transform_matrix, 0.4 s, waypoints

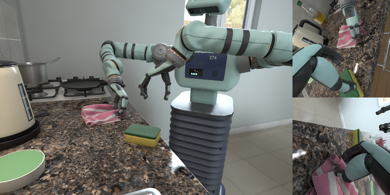R 461 -277 13, 38 -9 -92, 37 93 6, 5, tips 13 34 102, 18 50 103, 3 54 104. L 508 -95 118, 7 2 -100, -20 98 0, 52, tips 13 -7 105, 18 -71 105, 3 -72 105. Camera 1005 99 266, -87 -40 -28, -42 91 2
right matrix: -0.850 0.366 0.378 0.461 0.358 0.929 -0.093 -0.277 -0.385 0.056 -0.921 0.013; gripper: 0.005; thumb: 0.013 0.034 0.102; index: 0.018 0.050 0.103; middle: 0.003 0.054 0.104
left matrix: -0.977 -0.202 0.073 0.508 -0.201 0.979 0.017 -0.095 -0.075 0.002 -0.997 0.118; gripper: 0.052; thumb: 0.013 -0.007 0.105; index: 0.018 -0.071 0.105; middle: 0.003 -0.072 0.105

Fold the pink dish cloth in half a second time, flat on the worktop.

right matrix: -0.872 0.303 0.385 0.459 0.299 0.952 -0.070 -0.282 -0.388 0.054 -0.920 0.015; gripper: 0.000; thumb: 0.014 0.040 0.100; index: 0.017 0.044 0.103; middle: 0.004 0.050 0.104
left matrix: -0.977 -0.202 0.073 0.508 -0.201 0.979 0.017 -0.095 -0.075 0.001 -0.997 0.118; index: 0.018 -0.072 0.105
